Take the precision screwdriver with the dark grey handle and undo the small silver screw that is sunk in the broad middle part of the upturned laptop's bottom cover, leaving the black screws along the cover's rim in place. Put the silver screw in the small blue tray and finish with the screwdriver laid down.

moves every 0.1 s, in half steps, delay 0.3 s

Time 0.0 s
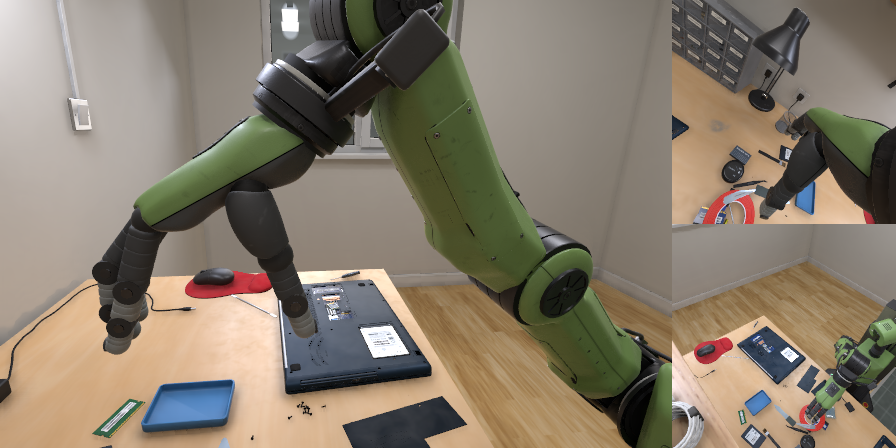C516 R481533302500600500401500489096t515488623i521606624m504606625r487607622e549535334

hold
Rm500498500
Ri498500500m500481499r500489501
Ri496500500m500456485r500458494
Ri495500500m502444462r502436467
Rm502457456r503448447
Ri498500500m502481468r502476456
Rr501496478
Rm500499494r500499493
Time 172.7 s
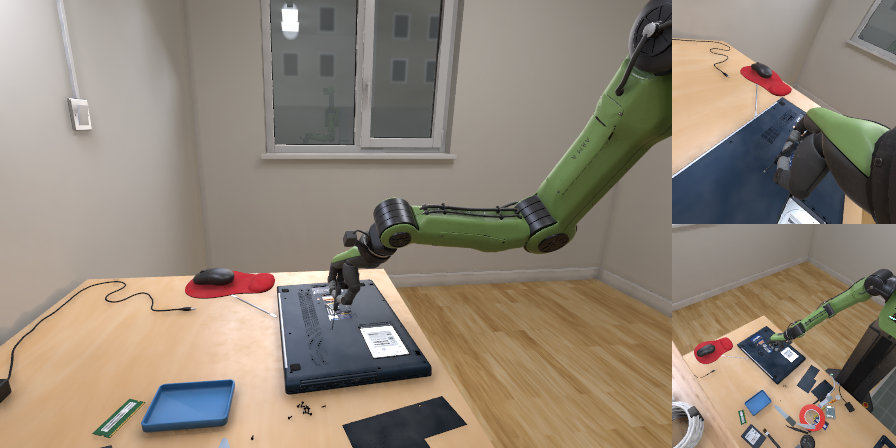C516 R503589415481598489457502590000t519536606i518557608m507545563r490543556e597545410

Rt501521486i505479484
R498494498498504500500
R500492498498506498500
R500490500498508498500
R502490500498510498500
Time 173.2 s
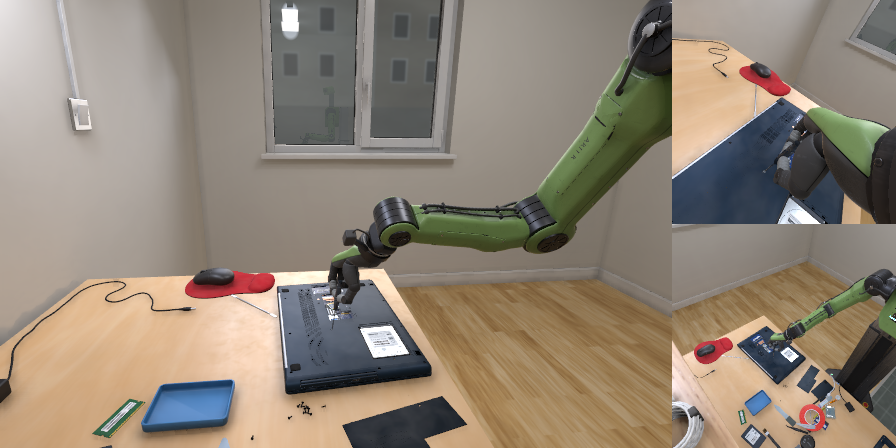C516 R503589415481598489458502591000t518536606i518557608m507545563r490543556e596545411

R502486500498512498500
R502484500498514498500
R500488500498510500500
hold
hold
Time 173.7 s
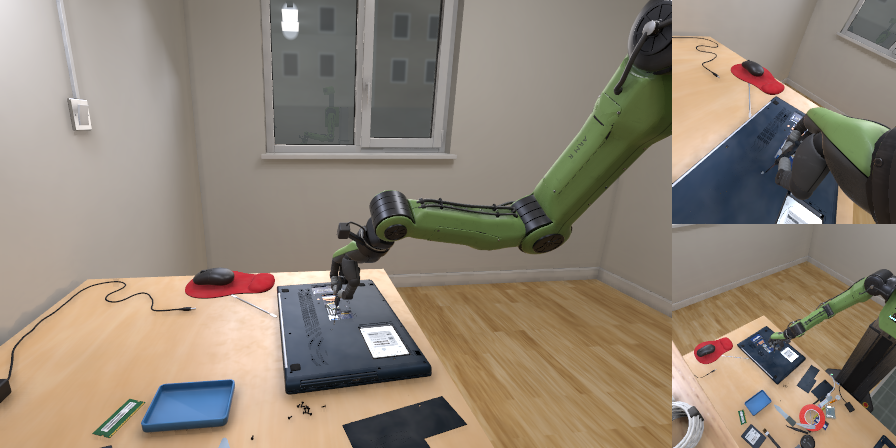C516 R503586415482598489466505594000t516536606i518557608m507545563r490543556e594545410

R500506500503488503500
R500512500507476506500
R500516502507472508500
R498514502507476508500
R498510502503486505500
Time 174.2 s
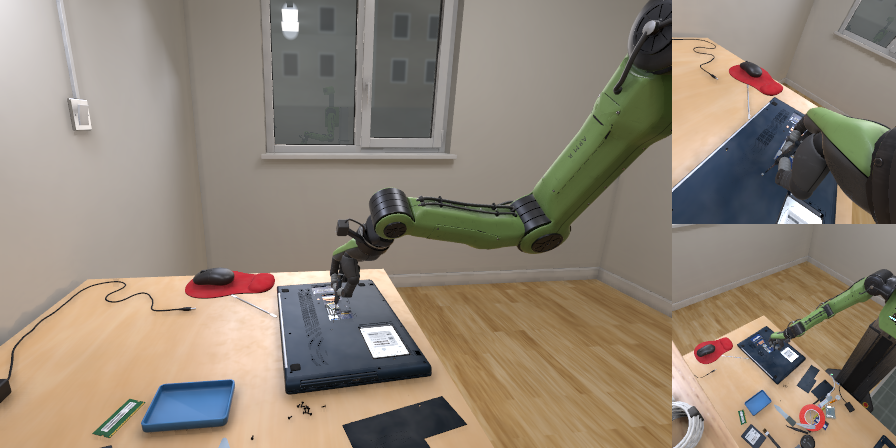C516 R503586415481598489464504593000t516536606i518557608m507545563r490543556e594545410

R500506500502492502500
hold
hold
hold
R498502498500498500500
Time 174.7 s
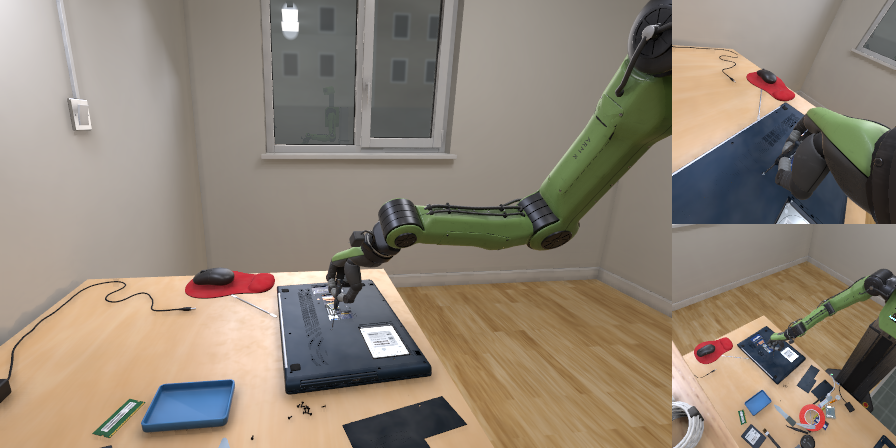C516 R503589415479597490451499587000t516536606i518557608m506545563r490543556e599544412

R499502496500496500500
R499502496500496500500
R498502498502496500500
hold
R500502500500498500500
hold
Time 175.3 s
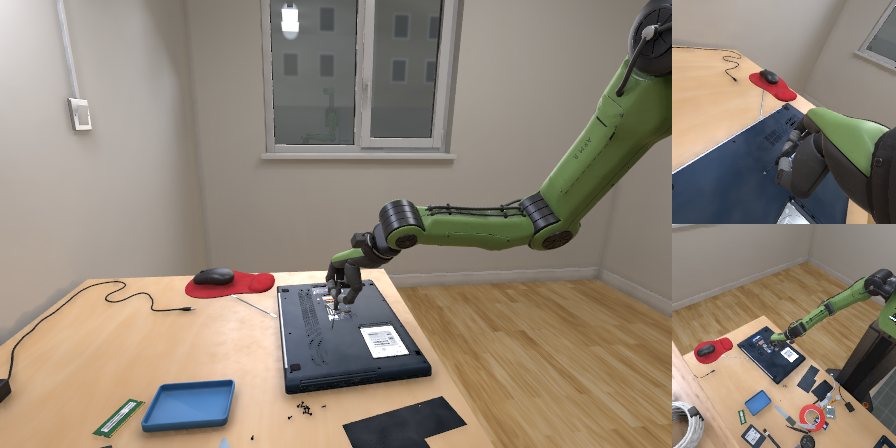C516 R503589415479597490449498586000t516536606i518557608m506545563r490543556e599544412

hold
hold
R500500500500498500500
R498502498
hold
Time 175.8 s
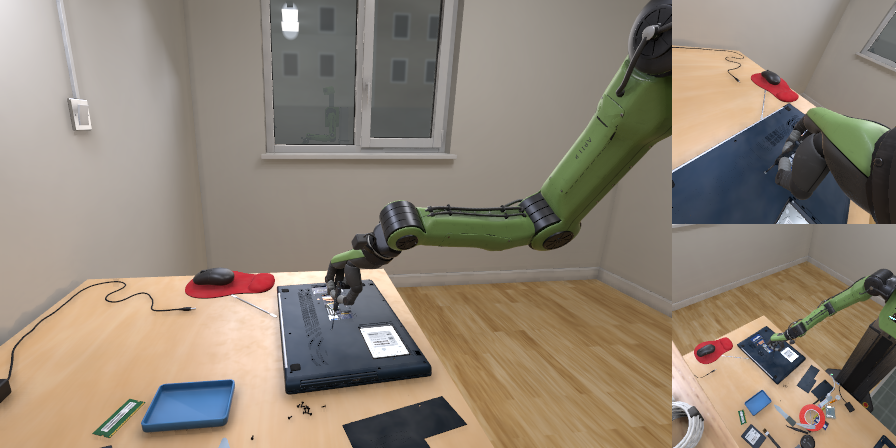C516 R502589415479597490448498585000t516536606i518557608m507545563r490543556e599544412

R498502498500498500500
hold
hold
hold
R500502500
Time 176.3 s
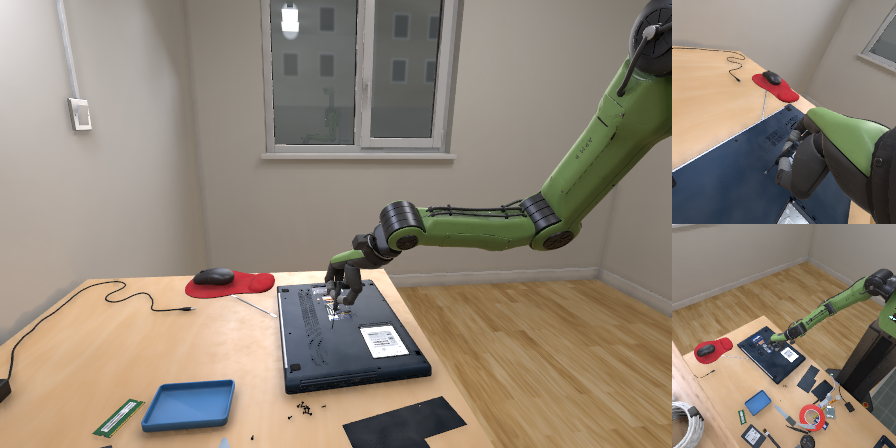C516 R502589415479597490447497585000t516536606i518557608m507545563r490543556e600544412

hold
hold
R498500500
hold
hold
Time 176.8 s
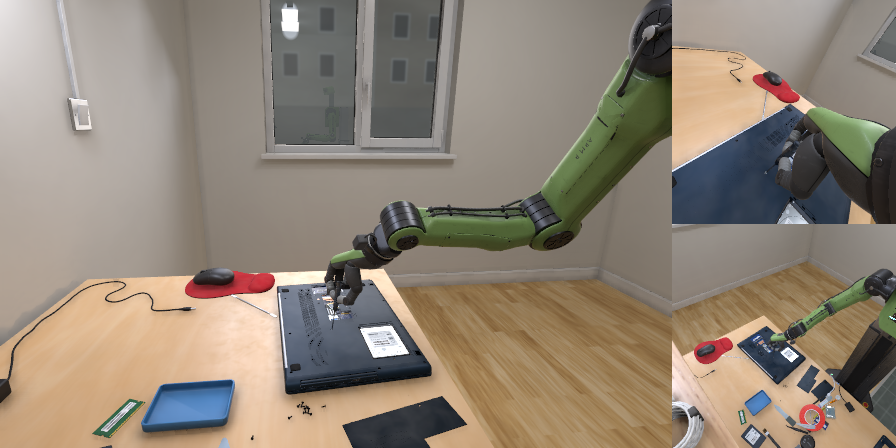C516 R502589415479597490446497584000t516536606i518557608m507545563r490543556e600544412

hold
R500500498
R500500498500498502500
R499500496
R498500498500498500500t505521485
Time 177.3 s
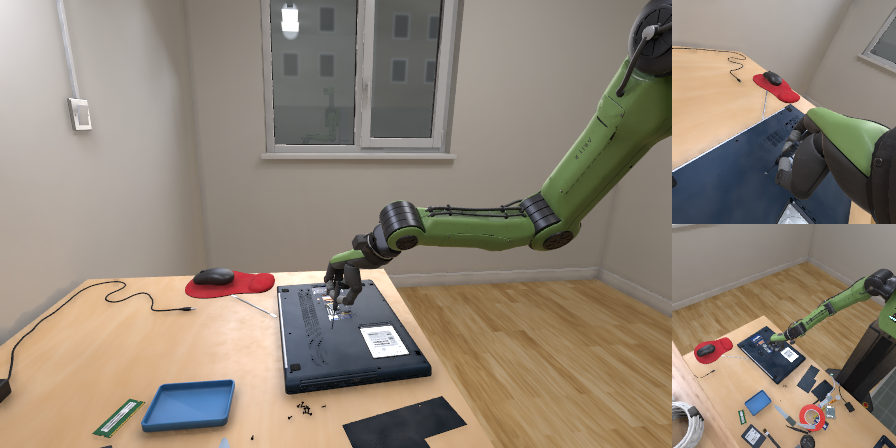C516 R502589415479597490446497584000t516536606i518557608m507545563r490543556e599544412

R498500498500498500500
hold
hold
R500502500498506500500
R502502502496510499500
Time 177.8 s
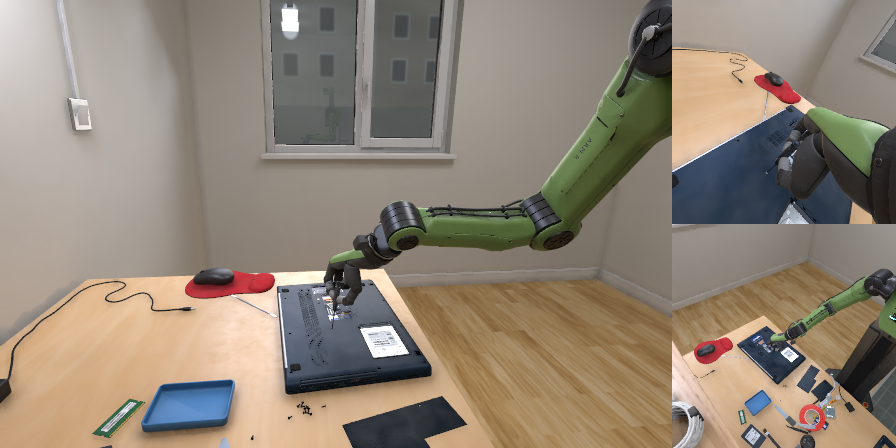C516 R502589414478597490445497584000t517536606i518557608m507545563r490543556e600544412

R502502502494514499500
R502502502495518497500
R502502502493520496500
R501502504493524494500
R503502505492528492500
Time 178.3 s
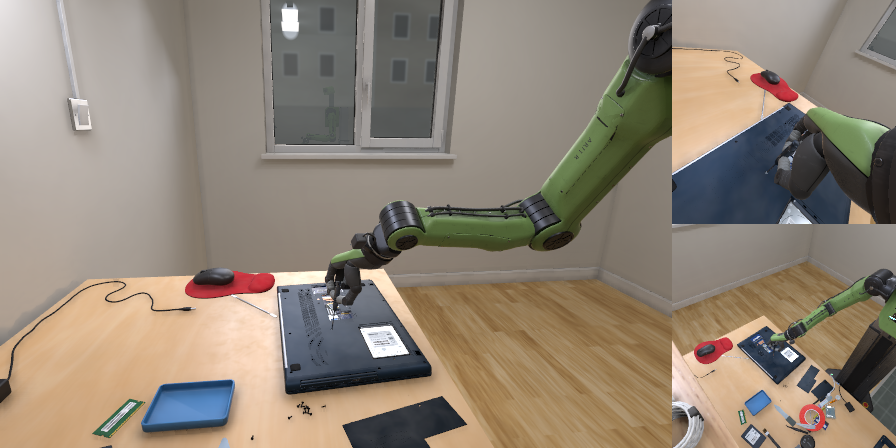C516 R502589415478597489450499587000t518536606i518557608m507545563r490543556e599544412

R502502502492532492500
R502502502493522494500
hold
hold
hold
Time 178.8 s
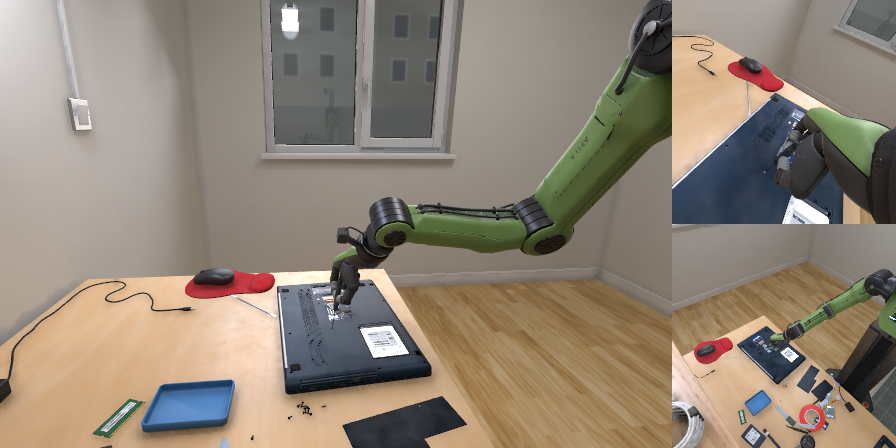C516 R503589415480597487471507595000t518536606i518557608m507545563r490543556e594546409

hold
R498500500500500500500
hold
R500498502500502500500
hold
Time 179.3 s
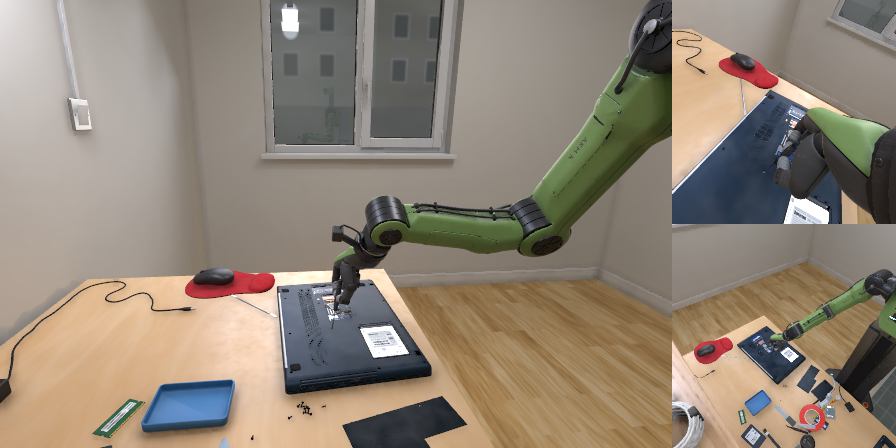C516 R503590415481597486475509596000t519536606i518557608m507545563r490543556e593546408

R498498500500502500500
hold
hold
hold
hold
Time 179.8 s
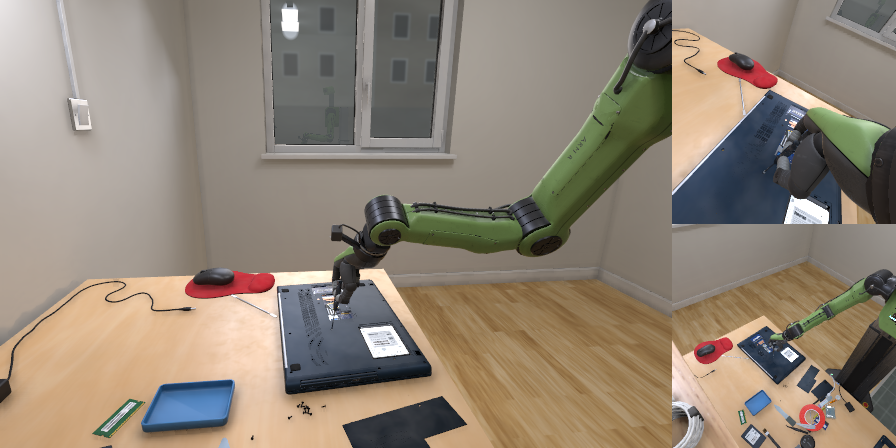C516 R503589416481597486476509597000t519536606i518557608m507545563r490543556e592546408

R500498498500498500500
hold
R502500498500498500500
R502500500500498500500t501521486
R500500500
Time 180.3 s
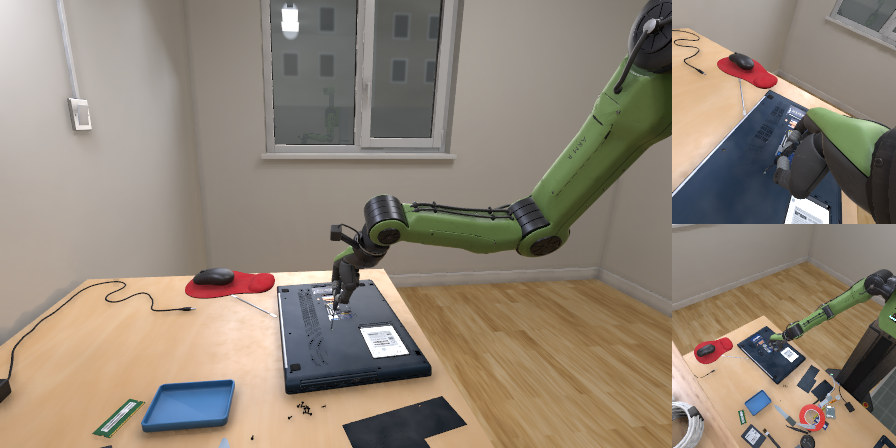C516 R503589415481597486476509597000t519536606i518557608m506545563r490543556e592546408

hold
hold
hold
R502500500500502500500
hold
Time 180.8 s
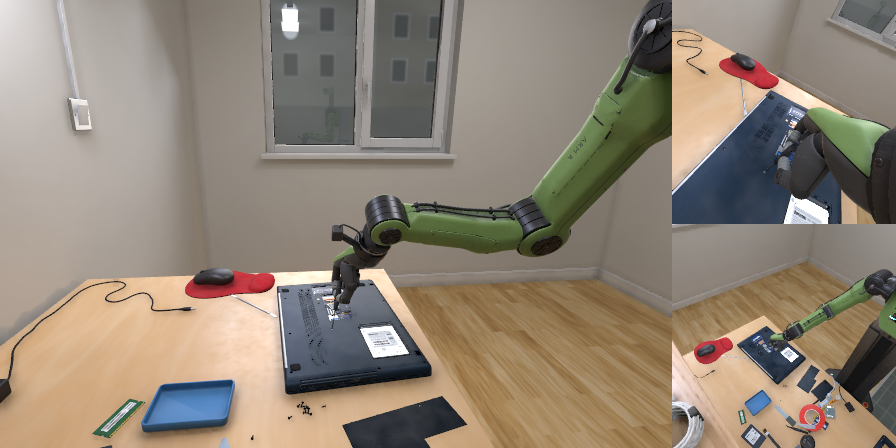C516 R503589415481597486475509596000t518537606i518557608m507545563r490543556e593546408

R502502500500500500500
hold
hold
hold
R500500500t503517489i504482487m500500499
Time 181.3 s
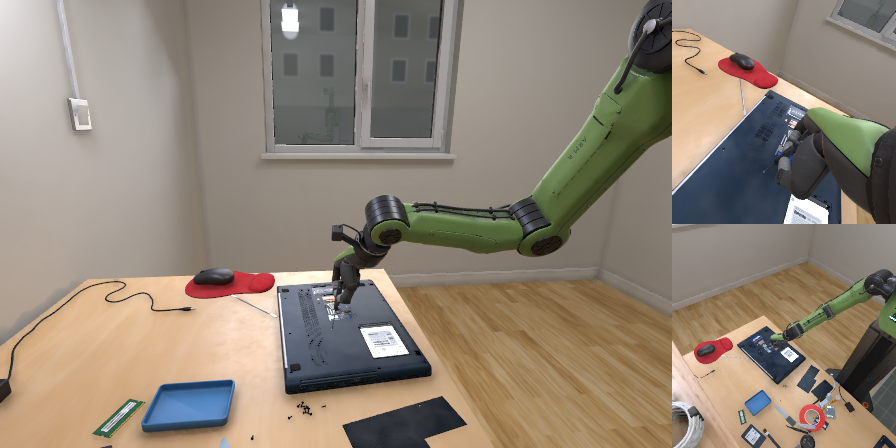C516 R503589415481597486476509597000t517537606i518557608m506545563r490543556e593546408

R500498500500502500500t502513493i503486491r500500499
R500496500498504500500t502510495i503489493
Rt501508496i502491494
R498496500502492500500t501506496i500492495
R498496498508476502500t501506497i496494496
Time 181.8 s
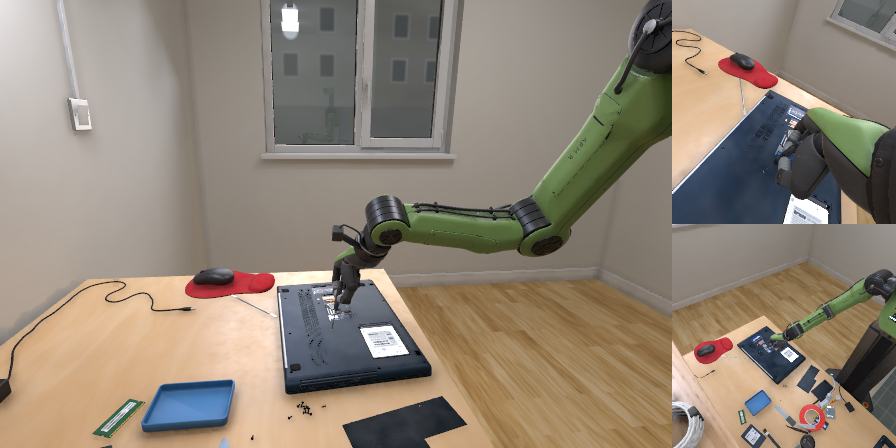C516 R503589415480597486475509597000t517537606i519557608m507545563r490543556e593546408

R497498497512462501500t502505497
R495498495516452500500t502504498i500495497r500500501
R491496494519450498500t501504498
R492496492522450495500
R488496489523452491500i500496498m500500501
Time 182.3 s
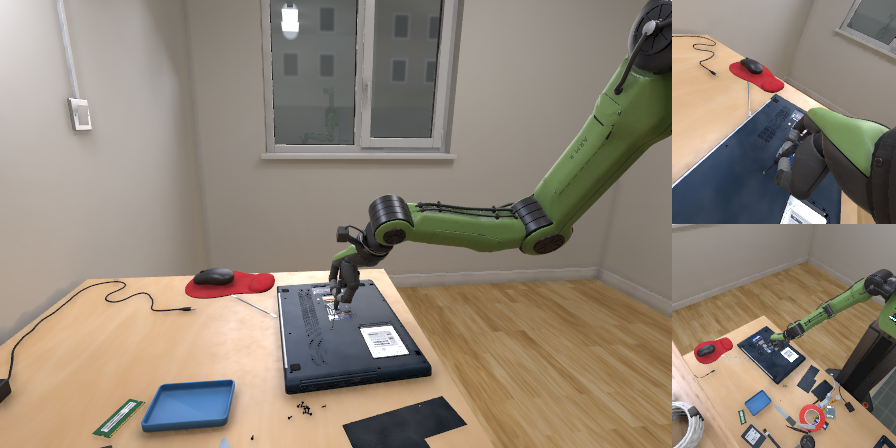C516 R503589415481597488467505594000t517536606i519557608m507545562r490543555e595545410

R488498487521458488500
R488500487517466487500t501504498
R492500490513476488500
R495500495508486493500r500499501
R498500498m500499501
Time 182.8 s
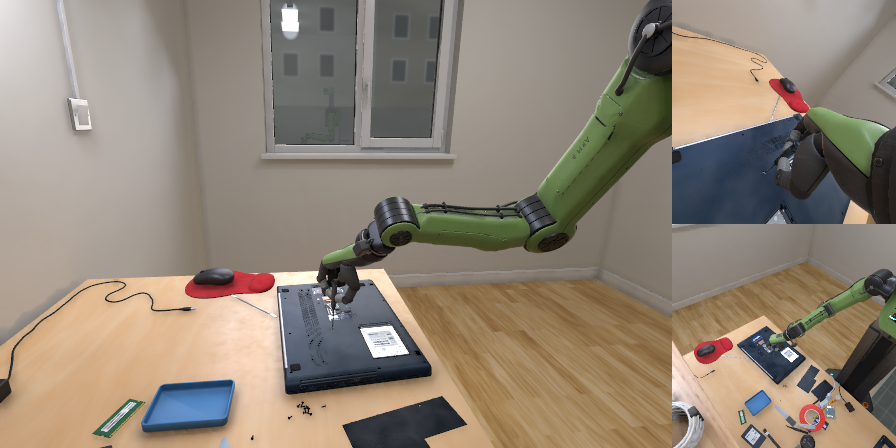C516 R501588414491600500428493569001t518535606i518557608m507545563r490543556e597545411

hold
hold
hold
R498498498
R498496498
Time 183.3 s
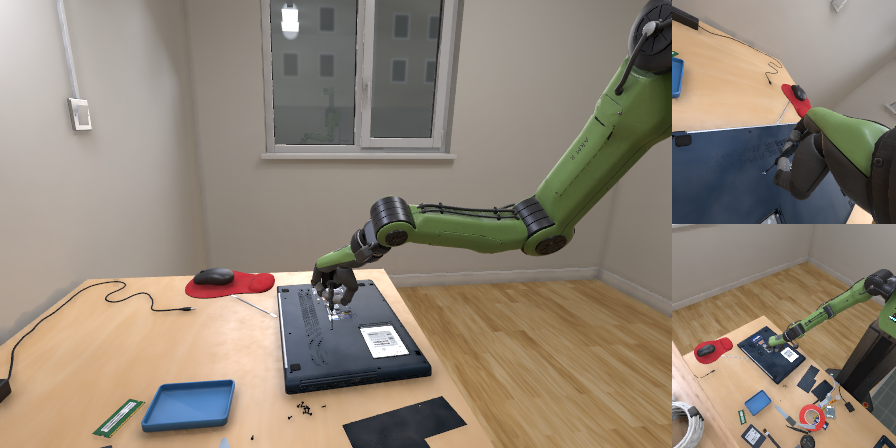C516 R500588413496600506420493559000t518535606i518557608m507545564r490542557e595546409

hold
R500496500
R500494500
R500492500500502500500
R500492500
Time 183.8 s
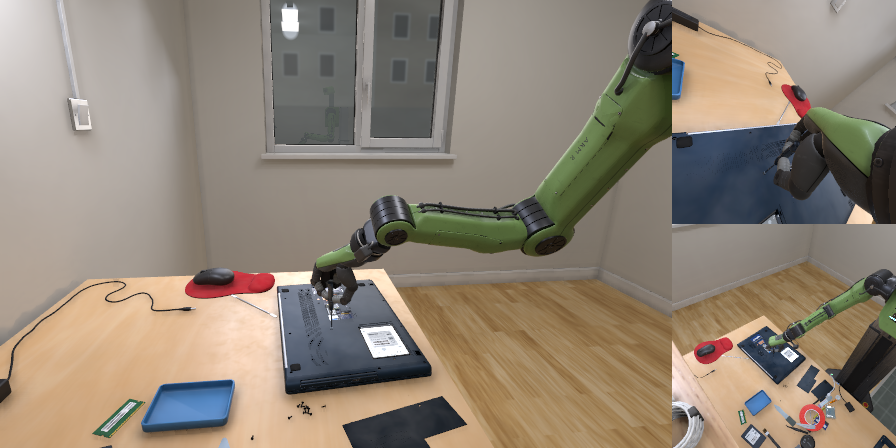C516 R499588412496600506420493559000t518535606i518557608m507544564r490542557e595546409

R500490500500502500500
R500490500500502500500
hold
hold
hold
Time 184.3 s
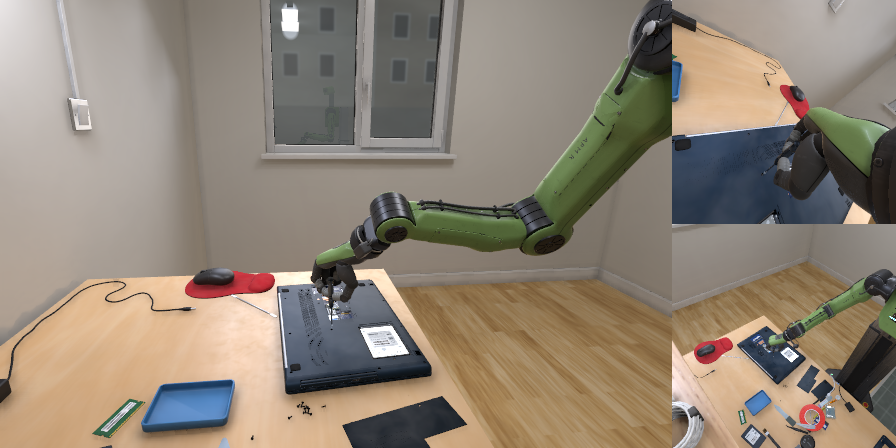C516 R500586412496600506421493560000t518535606i518557608m507544564r490542557e594545409

R497492495500498502500t500506497i501495497
R493486492501494506500t500507497i501494497
R485482484502488511500m500501499r500501499
R478482479501484513500t501507497
R465484466501478515500
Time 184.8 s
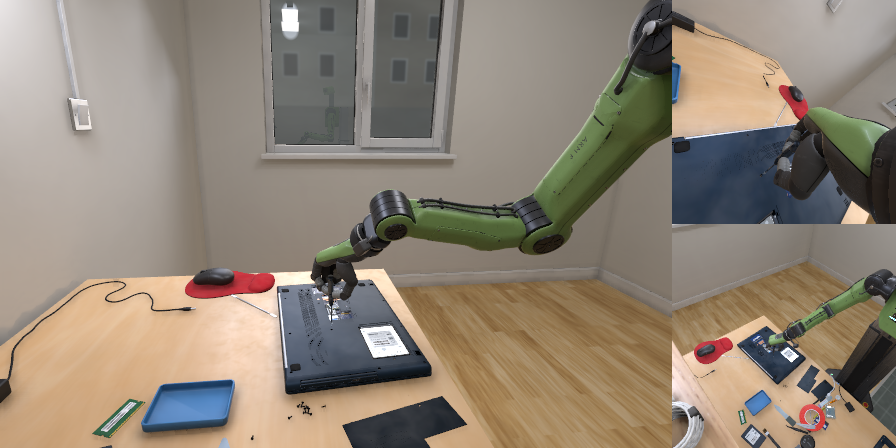C516 R499585412496600506421493561000t518535606i518557608m507544564r490542557e594545409

R452488457503472515500
R443494451505468515500
R440498448505468515500
R436502445505470515500
R433504442507472514500
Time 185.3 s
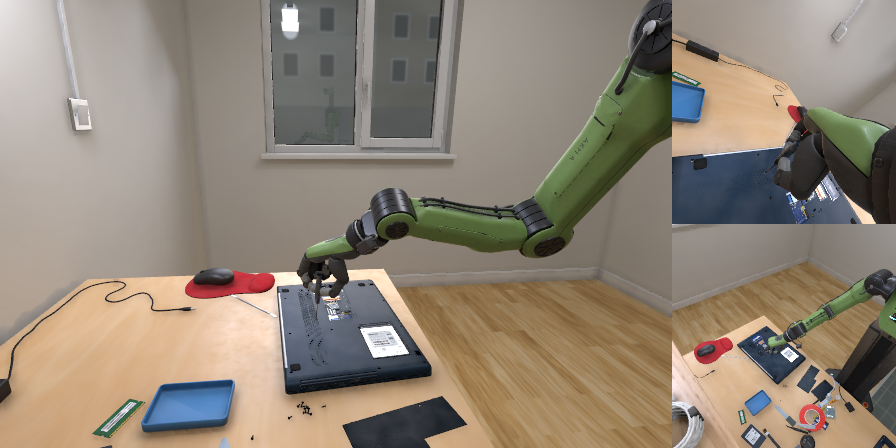C516 R493581407485599506414484549000t517536606i518557608m507545563r490543556e593547407

R433506442508474512500
R433506442508476510500
R435510441509478506500
R436510439509480504500
R438512437508482500500
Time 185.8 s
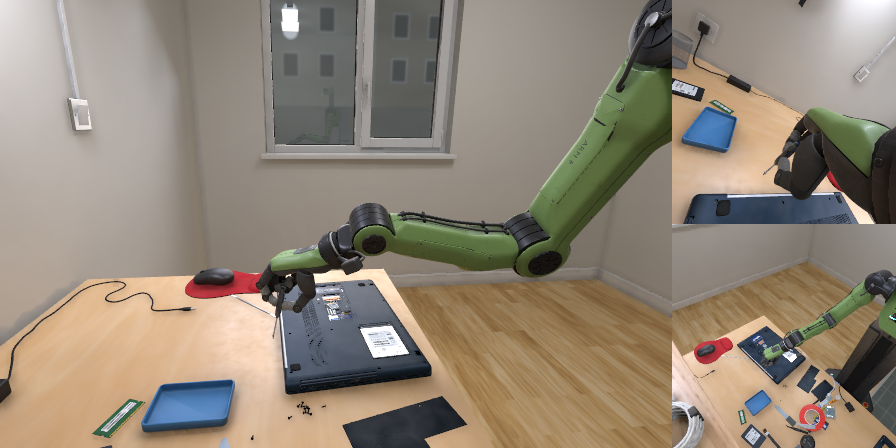C516 R474581392470595506407470522000t517536606i518557608m507545563r490543556e584551394

R442514438508484493500
R452516447505488489500
R462514457503492486500
R476512470501494488500
R486506481500496490500
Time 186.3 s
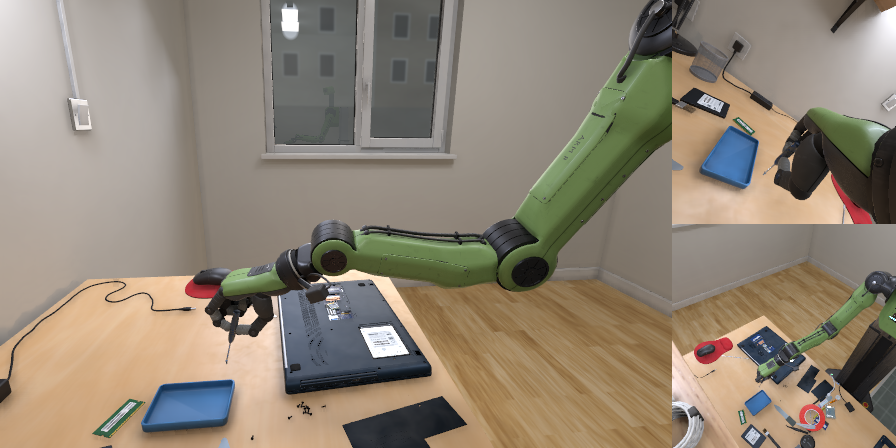C516 R458584377468595508405468503000t517536606i518557608m507545563r490543556e569549379

R496504491
hold
hold
hold
R500504502
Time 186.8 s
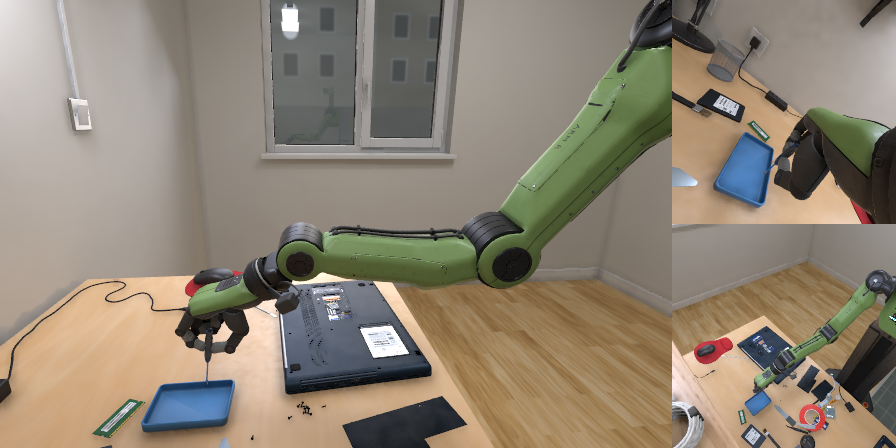C516 R452586370477597508403477498000t517536606i518557608m507545563r490543556e560544373

R499510506500502500500
R500514510
R500514510
R500514510500502500500
R498510510
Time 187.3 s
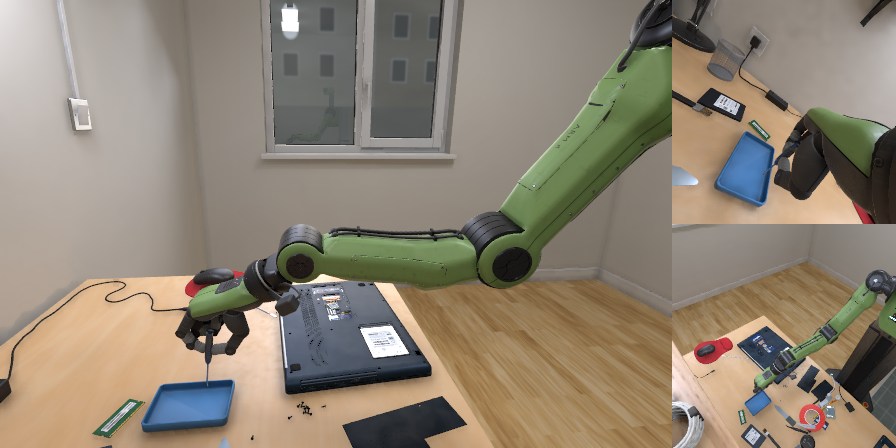C516 R452588370477597508403477499000t517536606i518557608m507545563r490543556e560544373

R498504508500502500500
R499502504
hold
hold
hold
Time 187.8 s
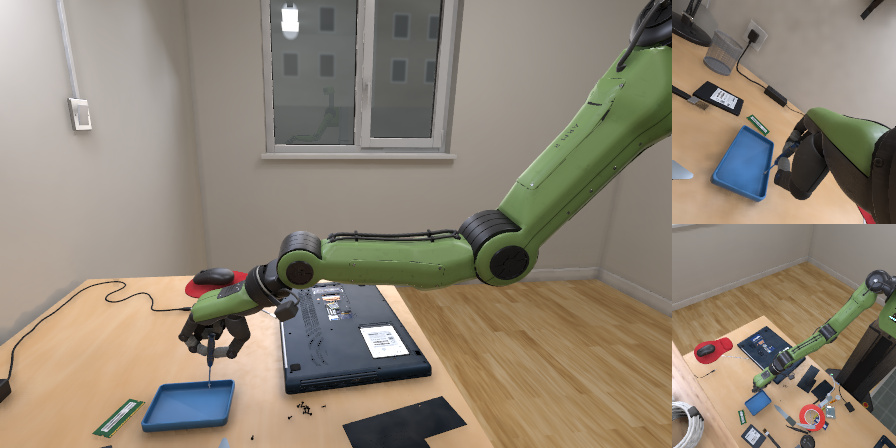C516 R452591372477597508403477500000t517536606i518557608m507545563r490543556e559544374

R500498502
R501496504500502500500
R501496504
R499498504
R499500504
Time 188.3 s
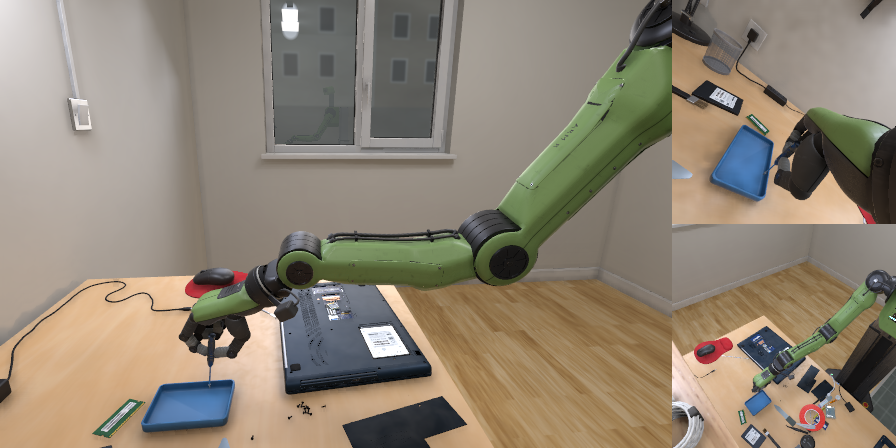C516 R452591373477597508403477500000t517536606i518557608m507545563r490543556e559544374

R499500504
R501500504500502500500
hold
R499500504
R499500504
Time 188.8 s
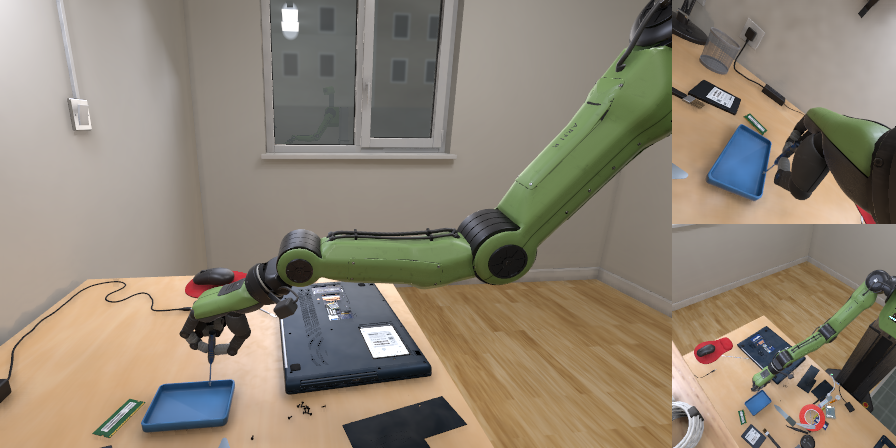C516 R452590374477597508403477501000t517536606i518557608m507545563r490543556e559544375

R499498504500502502500
R499496504
R499496504
R499496504500502500500
R501496506
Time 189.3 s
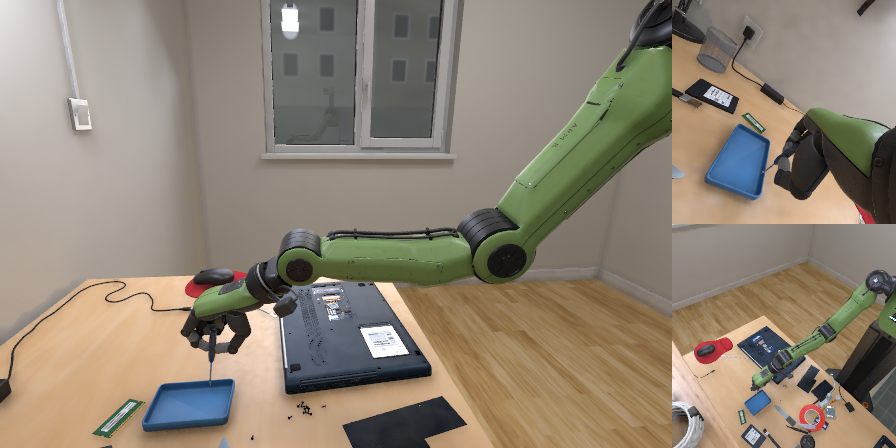C516 R452590375477597508403477502000t517536606i518557608m507545563r490543556e559544375

R500494508500502500500
R501494506
hold
hold
hold
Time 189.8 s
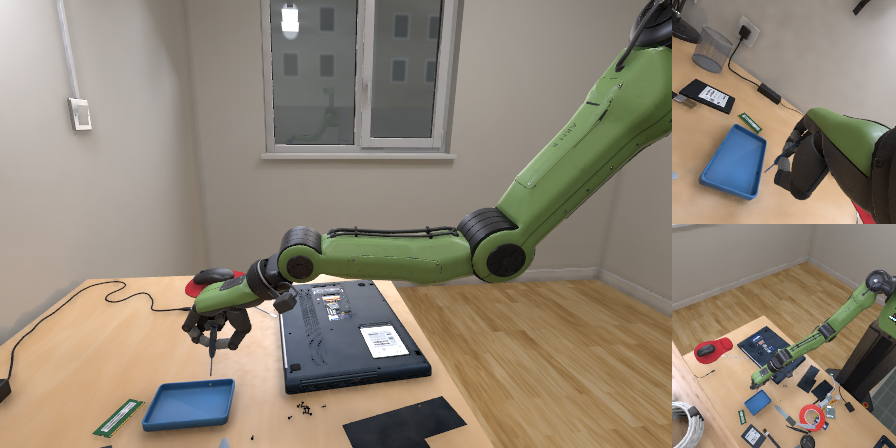C516 R451589376477597508403476504000t517536606i518557608m507545563r490543556e559544376

R499490512505500497500
R498480526511498494500
R498468545518496494500
R500464557523494491500t501506497i501495497
R501460570528492486500
R503462579531492482500
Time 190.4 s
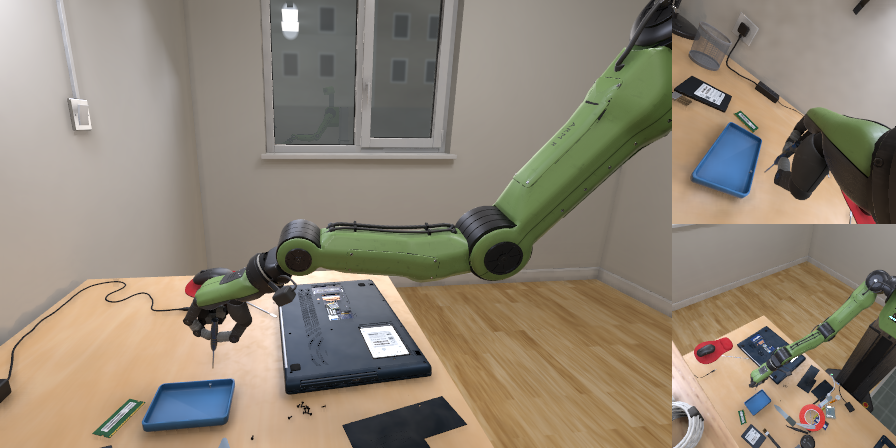C516 R451587379479597511402478503000t517536606i518557608m507545563r490543556e559543378

R503470579529492482500
R504480573524494483500
R504486558519494486500
R505492542513496488500
R503496525508498493500
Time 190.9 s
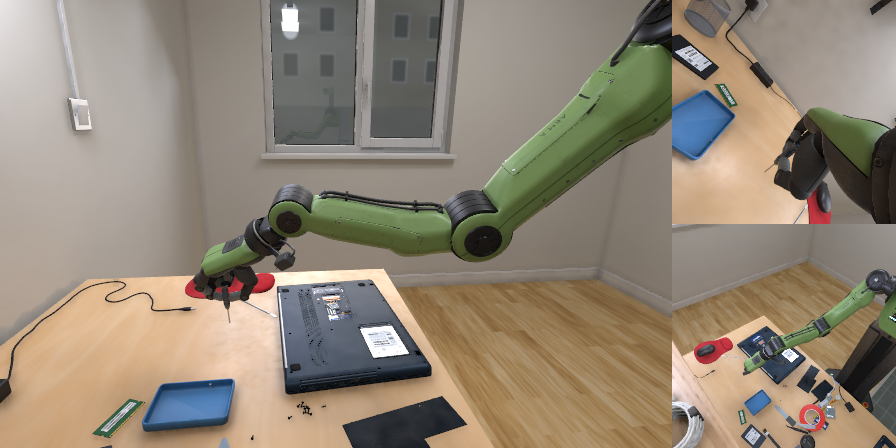C516 R452578398489594533401491492000t517536606i518557608m507545563r490543556e554538385

hold
hold
hold
R500504500
R500516500e500518500
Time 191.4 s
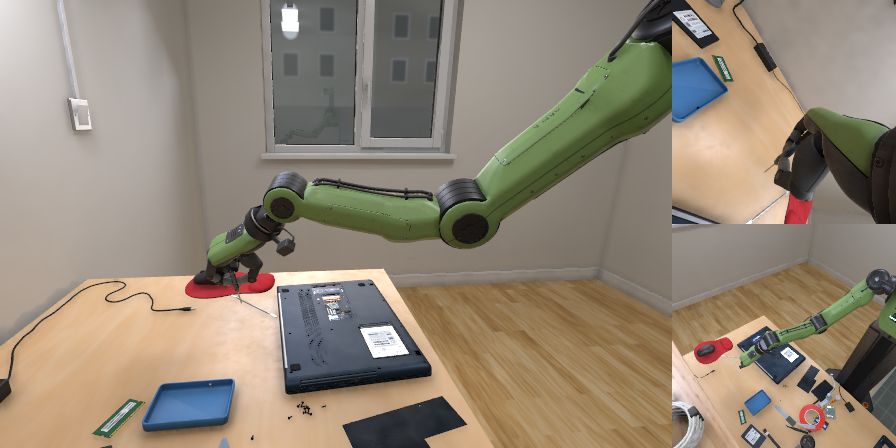C516 R453576407496591542401500489000t517536606i518557608m507545563r490543556e552535388

R500534500e500536500
R500550498e502548500
R500554500e500546498
R500552498e500546498
R500544498e500546500
R500532498e500546502
